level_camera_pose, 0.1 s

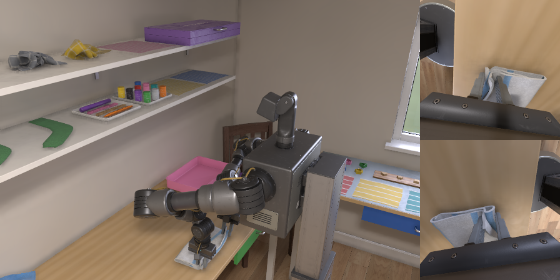R 98 1132 1553, -14 99 -8, 89 9 -44, 23. L -17 1131 1332, -2 99 16, -89 -9 44, 24. Base. Camera 1152, 1 38 92, 100 -2 0
R525783638486599492589509456023 L496783583498599516411491544024 B500500500

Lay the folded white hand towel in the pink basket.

R524783638486599492589509456015 L495783583498599516411491544014
